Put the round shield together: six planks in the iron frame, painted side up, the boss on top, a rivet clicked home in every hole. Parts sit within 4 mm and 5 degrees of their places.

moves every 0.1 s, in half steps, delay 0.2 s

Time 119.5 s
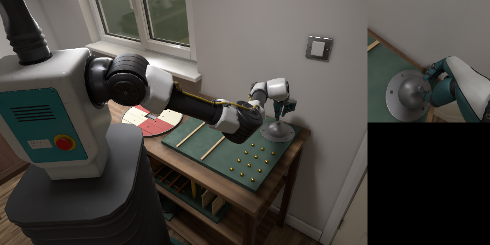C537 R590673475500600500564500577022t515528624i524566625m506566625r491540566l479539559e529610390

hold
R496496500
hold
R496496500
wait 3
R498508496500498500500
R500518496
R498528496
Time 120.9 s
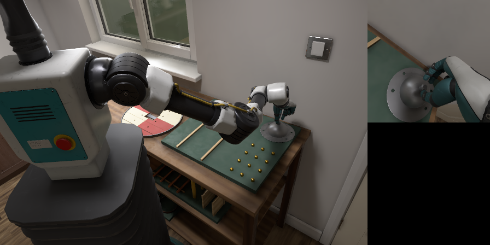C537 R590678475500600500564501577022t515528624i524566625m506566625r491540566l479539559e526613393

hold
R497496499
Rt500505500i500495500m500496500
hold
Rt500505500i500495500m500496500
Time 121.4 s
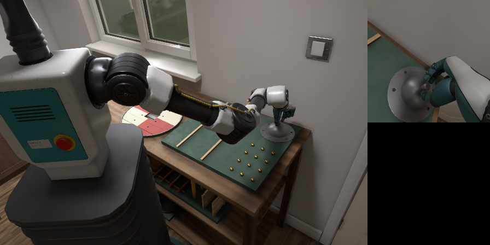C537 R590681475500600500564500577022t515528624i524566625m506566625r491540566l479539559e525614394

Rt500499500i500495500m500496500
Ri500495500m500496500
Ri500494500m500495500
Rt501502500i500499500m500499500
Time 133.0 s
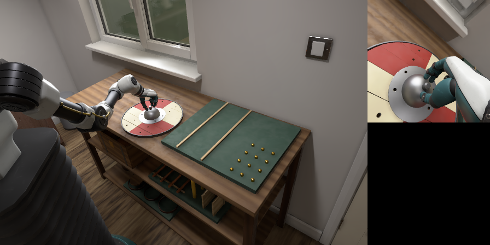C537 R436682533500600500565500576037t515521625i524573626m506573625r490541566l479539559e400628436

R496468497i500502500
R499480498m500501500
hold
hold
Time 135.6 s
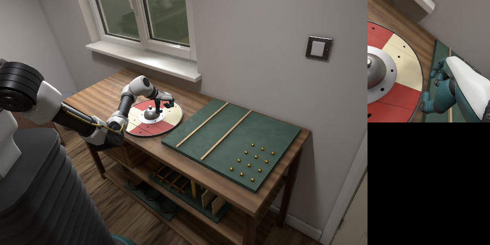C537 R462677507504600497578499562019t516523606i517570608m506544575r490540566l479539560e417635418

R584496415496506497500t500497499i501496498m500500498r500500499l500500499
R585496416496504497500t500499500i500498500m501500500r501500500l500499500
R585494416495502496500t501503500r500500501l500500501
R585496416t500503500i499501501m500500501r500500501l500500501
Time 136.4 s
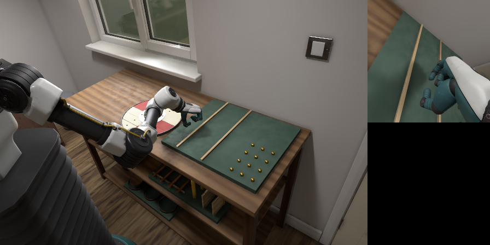C537 R496677475509599492582497557010t517529606i518563607m506544574r490540566l479539559e447624388

R585496416497490495500
R583498417497488495500
R585502416495488496500
R584512415496486497500
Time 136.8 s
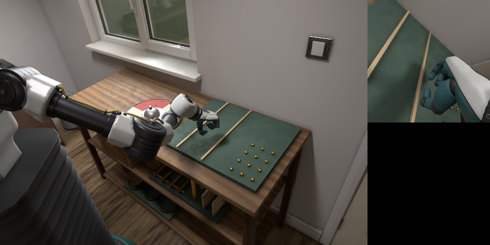C537 R513677459513599490578496562010t517529606i518565608m506544574r490540566l478539560e462605375

R582522416496484497500
R576532421498482496500
R569538429498482496500
R553546442498486496500
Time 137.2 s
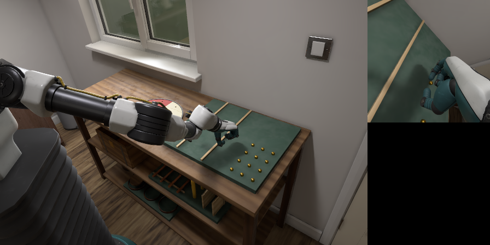C537 R530680443516598489572496570010t517529607i518565608m506544575r490540566l478539560e469590372

R537546460500490496500
R516532478500494496500
hold
R496498500
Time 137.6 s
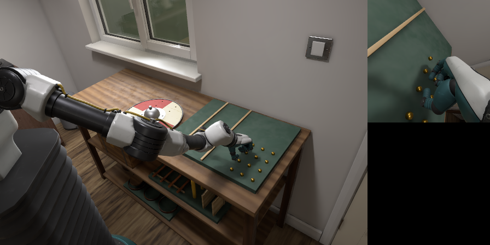C537 R541689433518598491565495576010t517529607i518565608m506544575r490540566l478539560e464602372

hold
hold
hold
hold
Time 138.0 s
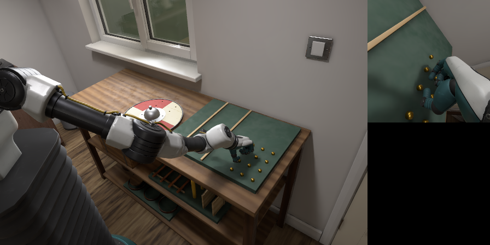C537 R541691432519598491565495576010t517529607i518565608m506544575r490540566l478539560e462605373

hold
R491494500
hold
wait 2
R494504501
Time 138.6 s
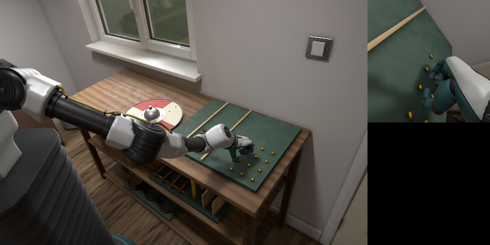C537 R541691432519598490565495576010t517529607i518565608m506544575r490540566l478539560e462604372

R491514500
R491522500
R493522499
R494518501
R494512501500498500500
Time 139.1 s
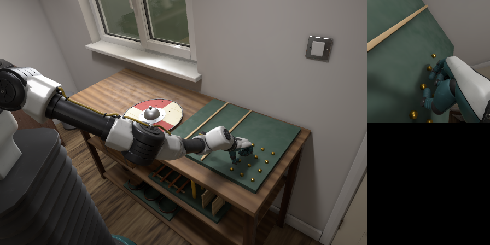C537 R540693432519598490565495576010t517529607i518565608m506544575r490540566l478539560e460608374

hold
hold
hold
Rt500505500i500495500
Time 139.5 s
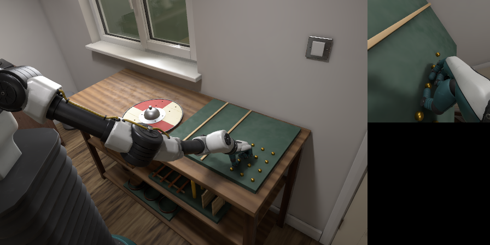C537 R540697433519598491564495577010t517529606i518565608m506544575r490540566l478539560e459611376

hold
Ri500495500
Rt501498500i501495500
Rt500497500i501494500
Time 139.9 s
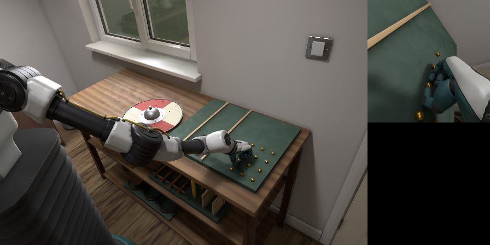C537 R540697432519598491564495577006t517532607i518561608m506544575r490540566l478539560e459611376

Ri501494500
Rt500501499i500499499
R493496499t500505498i500499498m500500498r500500499l501500499
Rt501508497i501496497m500500497r500500497l501500497
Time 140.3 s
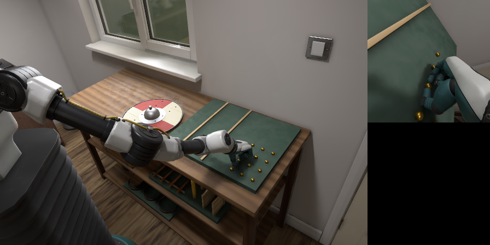C537 R540697433519598491564495577005t517529607i519556608m506544575r490540566l478539560e459611377

Rt501507497i501494497m500500497
R496490500t501504498i501495498m500500497r500500497l501500497
R496484500t500503498m500500497r500500497
R496476502i501495497m500500497l500500498
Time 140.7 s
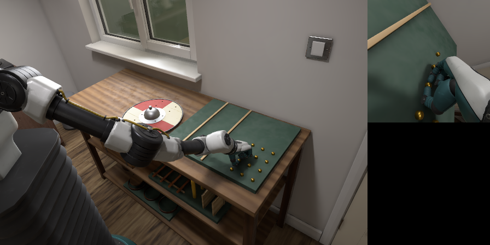C537 R540697432519598491564495577003t518533606i519557608m506544572r490540563l479539557e459611376

R496468502500502500500i501494497m500500497r500500497l500500498
R488460507500500500500i501495497m500500497l500500498
R473456517500498500500t500503497m500500497r500501497l500501498
R451462531500494500500i501494497m500500497l500501498
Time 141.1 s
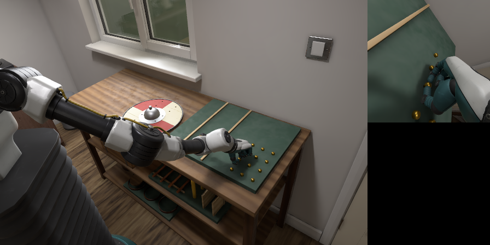C537 R540694432519598491564495576002t518533607i519557608m506544568r490540560l479539555e460608374

R433468545500490500500t500501499i500496498
R416474556500488500500t499501498i500495497m500501498r499501499l500501499
R404480567498486501500t499502498l500501499
R399488570498484501500t500503498i501494497r499502499
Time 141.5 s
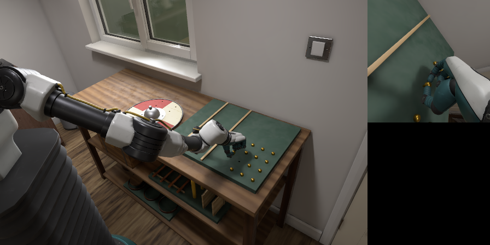C537 R533688438520598491562494579002t518533606i519557608m506544564r491541557l479540552e464600369

R398492572500484500500t500504498
R398496572500484500500t500504497i501493496
R398496572501484502500
R398496572501484502500
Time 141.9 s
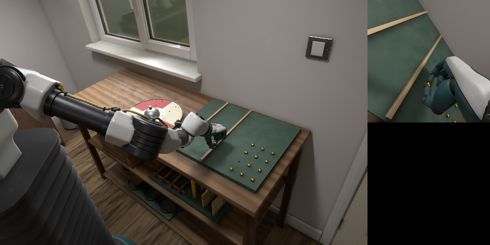C537 R515686451521598493553495584003t518533606i519557608m506545563r490543556l478541551e464600369

R398496572501484502500
R401498573500484500500
R401498573500484500500
R401498573500484500500
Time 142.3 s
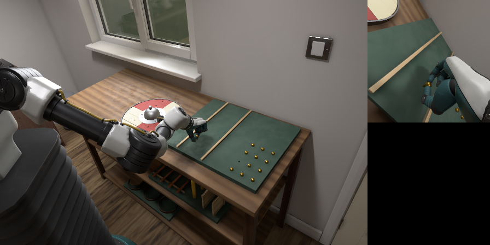C537 R496685465521598495544495589003t518533606i518557608m506545563r490543556l478541551e457613371

R399496574500484500500
R399496574500484500500
R398496572500484500500
R400498572500486500500
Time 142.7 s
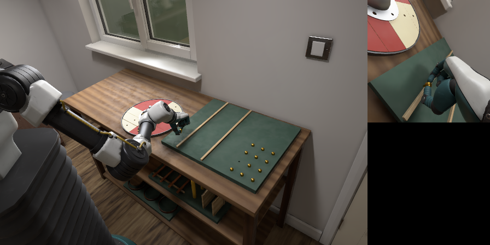C537 R479686477521598497536495593003t518533606i518557608m506545563r490543556l478541551e443628379

R401498573500486500500
R403498572500484500500
R402498571500484500500
R402498571500484500500
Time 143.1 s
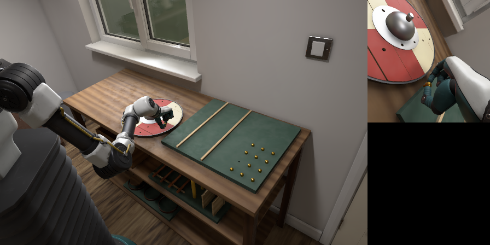C537 R458685493522598500525495597003t518533606i518557608m506545563r490543556l478541551e426639391

R400498572500484500500
R400498572501484502500
R402502571501486502500
R405510569502486499500
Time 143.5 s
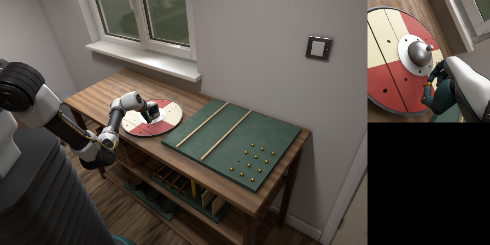C537 R439686507521598501514495599003t518533606i518557608m506545563r490543556l478541551e409642405

R410516564502486499500
R425520551500488500500
R442522540500490500500
R463518524
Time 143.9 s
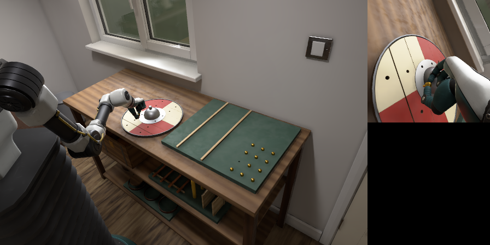C537 R421688520521598504505495600003t518533606i518557608m506545563r490543556l478541551e395640417

R481508510
hold
hold
hold
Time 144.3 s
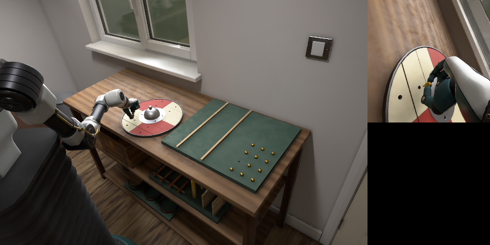C537 R412692526521598504500496600003t518533606i518557608m506545563r490543556l478541551e390637422

hold
hold
R501498497
R504498498
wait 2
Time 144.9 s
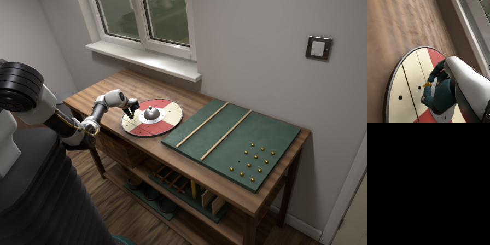C537 R413692526521598505501495600003t518533606i518557608m506545563r490543556l478541551e390637422

hold
R498506496501500497500
R496514497501500493500
R496518497
R497512499
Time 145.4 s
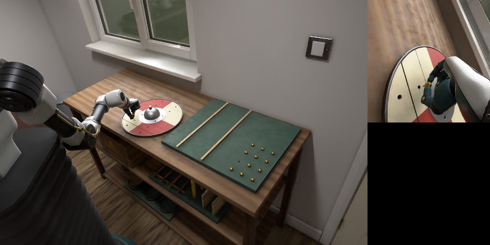C537 R413692526521598505501495600003t518533606i518557608m506545563r490543556l478541551e390637422

R499510498
R499510498
R498512496
R498512496
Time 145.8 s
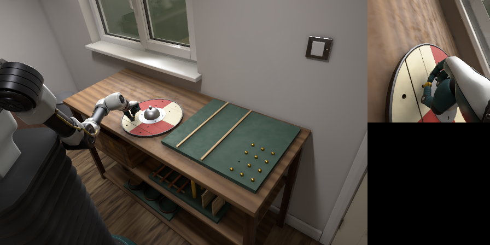C537 R413696526524597505500495600003t518533606i518557608m506545563r490543556l478541551e390637423

R496512497
R497514499
R497510499
R497508499500500500500
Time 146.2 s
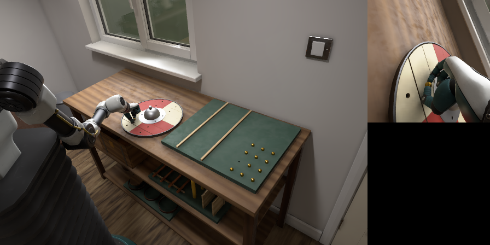C537 R413699526524597505500495600003t518533606i518557608m506545563r490543556l478541551e390637423

R497500499
R497492499
R497490499
hold
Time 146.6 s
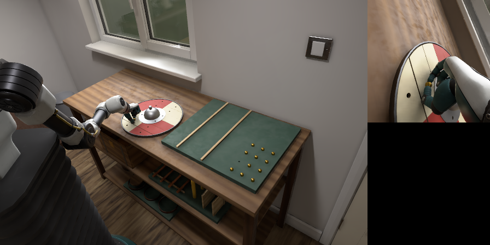C537 R413699526524597506500494600003t518533606i518557608m506545563r490543556l478541551e390637423

hold
Rt499503499i501494497
Rt500501499i501498499
R497490499t500499500i500501500
R499484498t500497501i499503500
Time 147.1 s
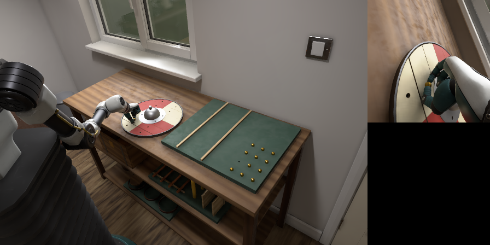C537 R413699526524597505500495600003t518533607i518557608m506545563r490543556l478541551e390637423

R499474498t500495501i499506500
R503468496t500496500i499506500m500500502r500499501l500499501
R513470486500502500500t500499499m500499505r500499504l500499504
R528476472500506500500m500500506l500499503
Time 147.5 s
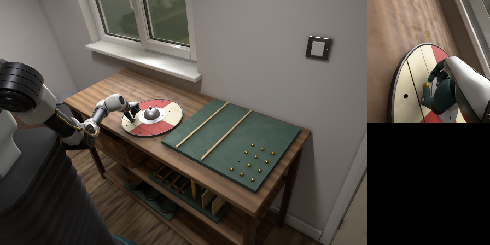C537 R413697526524597505500494600006t518531607i518559608m506545563r490543556l478541551e390637422

R545484453500512500500t499501499m500500506r500499507l501498503
R562486442500514500500m500500505l501498503
R578490429500518500500m500499504r500499504l501499503
R586492423498520501500m500500502r500500502
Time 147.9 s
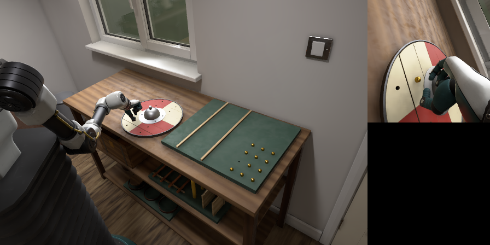C537 R418692522524597505504494600011t518529607i517564608m506544570r490541561l478540555e392640418

R587496417498520501500m500500502l501500502
R588496419500520500500
R588496419500520500500l500501501
R588496419500520500500
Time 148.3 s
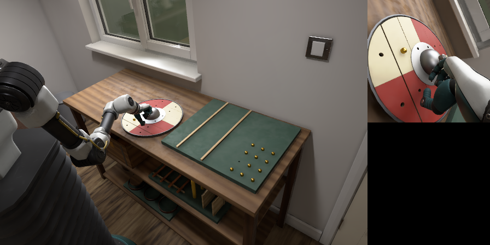C537 R434691508524597501516495599010t517529606i517565608m506544573r490541565l479538558e403643405

R588496419500520500500
R590498418500520500500
R590498418500520500500
R590498418500520500500
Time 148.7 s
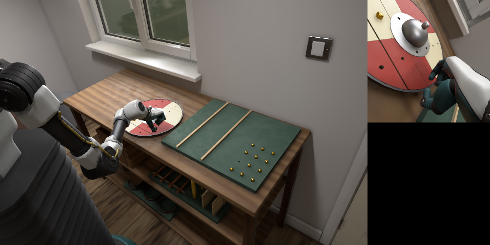C537 R451691492523597498529495595010t517529606i517565608m506544574r490541566l478539559e418642391

R589496421500520500500
R589496421498520501500
R589496421498522501500
R588498419500522500500
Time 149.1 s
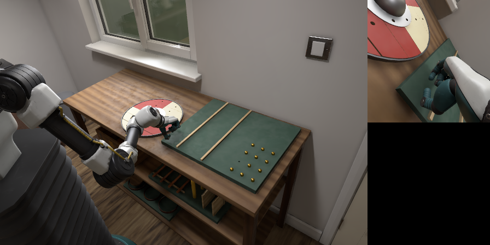C537 R469691476523597496542494591010t517529606i517565608m506544574r490541566l478539559e434634378

R589498421500520500500
R589498421499520498500
R589496421500520500500
R588496419500520500500
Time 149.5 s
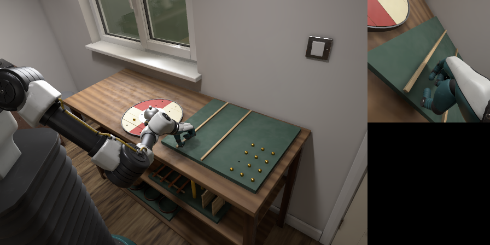C537 R487691460521597493554495584010t517529606i517565608m506544574r490541566l478539559e449620368

R589496421500520500500
R589496421500520500500
R589496421500520500500
R588496419500520500500
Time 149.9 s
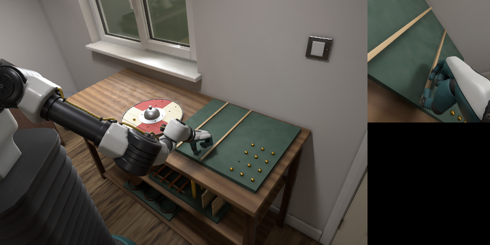C537 R502691447520598490563495577010t517529606i517565608m506544574r490541566l478539559e460604363

R588496419500522500500
R588496419500522500500
R588494419500520500500
R588494419499520498500
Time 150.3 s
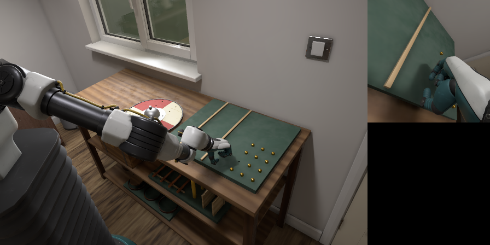C537 R520691431518598488573495568010t517529606i517565608m506544574r490541566l478539559e465594363

R582494424499520498500
R569494434500518500500
R555494446500514500500
R538494461
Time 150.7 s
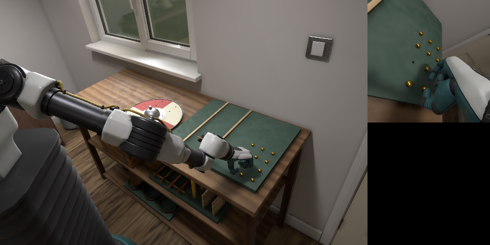C537 R539691414516598485583495556010t517529606i517565608m506544574r490541566l478539559e465595363

R518496479499504498500
hold
R496494500
hold
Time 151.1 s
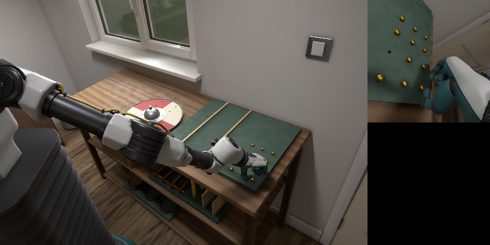C537 R549691406514598485586495550010t517529606i517565608m506544574r490541566l478539559e464599365

hold
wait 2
R492492502
R490490503
hold
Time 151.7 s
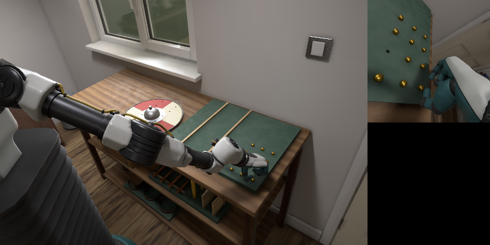C537 R549691406515598484586495550010t517529606i517565608m506544574r490541566l478539559e463599365

hold
hold
R495504498
R494516497502502499500
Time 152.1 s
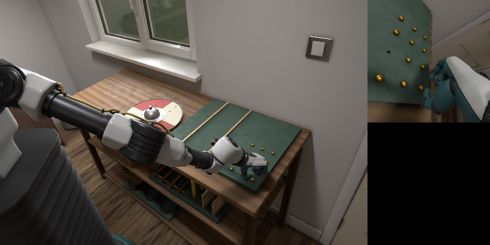C537 R548691406515598484586495550010t517529606i517565608m506544574r490541566l478539559e464598365

R494522497
R493522499
R494516501
R494510501
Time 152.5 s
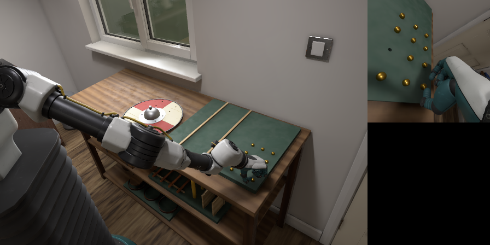C537 R548693405515598485587495549010t517529606i517565608m506544574r490541566l478539559e462603366

R493502499
hold
hold
R494496501t501505501i501495500
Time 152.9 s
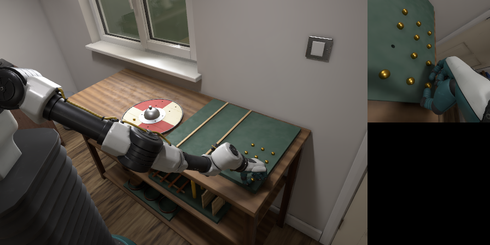C537 R548697405515598485587494549010t517529606i517564608m506544574r490541566l478539559e460607368

hold
Rt500504500i500495500
Rt500497500i500495500
Rt500497500i501495500
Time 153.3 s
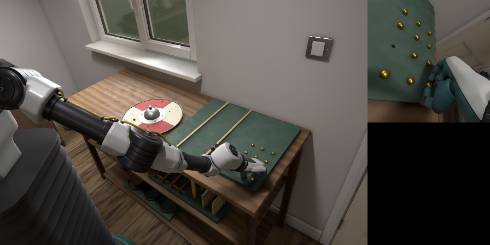C537 R548697405515598485587494549005t517532607i518561608m506544574r490541566l478539559e460607368

Rt500500499i500499499
Rt501505498i501498498m500500498r500500498l500500498
Rt501508497i501496497m500500497r500500497l501500497
R496492500m500500497r500500497
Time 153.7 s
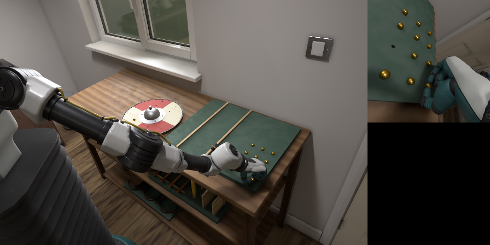C537 R548697406515598485587494549005t517530606i519557608m506544574r490541566l478539559e460607368

R496484500t501507498i501494498m500500497r500500497l501501498
R496474502m500500497r500500497l501501498
R495466503t500504498i500495498m500500497l500500498
R487460509t500503498i500496498m500500497r500500497l500500498
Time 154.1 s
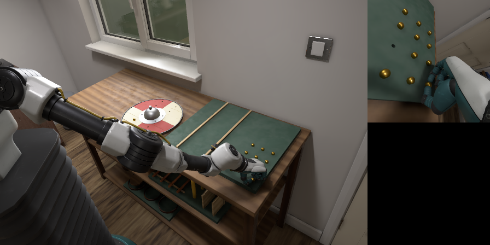C537 R548697405515598485587494549002t518533606i519558607m507544571r490541563l479539556e460607367

R475456520498504501500t500504498m500500497l500500498
R454460536498508501500t500502498i500497498m500500497r500501498l500501498
R433466554500514500500i501496498m500501498
R418474567500516500500t500503498m500501498r500501499l500501499
